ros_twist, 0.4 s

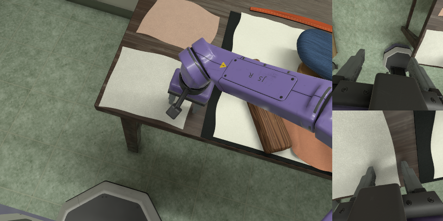R 475 -122 23, 0 0 -100, -8 -100 0, 57. L 556 276 243, 0 0 -100, 0 -100 0, 94. Camera 198 -89 646, 36 1 -93, 27 -96 9

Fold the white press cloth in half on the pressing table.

right_twist: {linear: {x: -0.002, y: 0.001, z: -0.025}, angular: {x: 0.00, y: 0.00, z: 0.00}}
right_gripper: {position: 0.057}
left_twist: {linear: {x: 0.000, y: 0.000, z: 0.000}, angular: {x: 0.00, y: 0.00, z: 0.00}}
left_gripper: {position: 0.094}
